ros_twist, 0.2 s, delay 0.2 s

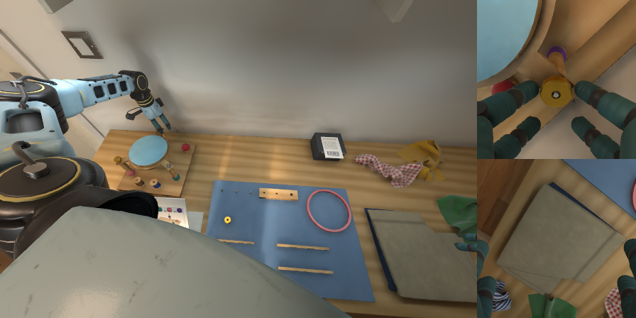R 378 -439 283, 0 0 -100, 50 87 0, 112, tips 19 -66 131, 19 66 131, -19 66 131, -19 -66 131. L 432 583 138, 8 -3 -100, 42 91 0, 29, tips 19 23 131, 19 -23 131, -19 -22 131, -19 22 131. Base. Head 29 57. Camera 114 34 719, 47 26 -84, 48 -88 0

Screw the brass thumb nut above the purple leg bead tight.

right_twist: {linear: {x: 0.000, y: 0.000, z: 0.000}, angular: {x: 0.00, y: 0.00, z: 0.00}}
right_gripper: {position: 0.112}
right_thumb: {thumb_x: 0.000, thumb_y: 0.000, thumb_z: 0.000}
right_index: {index_x: 0.000, index_y: 0.000, index_z: 0.000}
right_middle: {middle_x: 0.000, middle_y: 0.000, middle_z: 0.000}
right_ring: {ring_x: 0.000, ring_y: 0.000, ring_z: 0.000}
left_twist: {linear: {x: 0.000, y: 0.000, z: 0.000}, angular: {x: 0.00, y: 0.00, z: 0.00}}
left_gripper: {position: 0.007}
left_thumb: {thumb_x: 0.000, thumb_y: -0.012, thumb_z: 0.000}
left_index: {index_x: 0.000, index_y: 0.003, index_z: 0.000}
left_middle: {middle_x: 0.000, middle_y: 0.012, middle_z: 0.000}
left_ring: {ring_x: 0.000, ring_y: -0.018, ring_z: 0.000}
cmd_vel: {linear: {x: 0.000, y: 0.000}, angular: {z: 0.00}}
head: {pan: 0.00, tilt: 0.00}
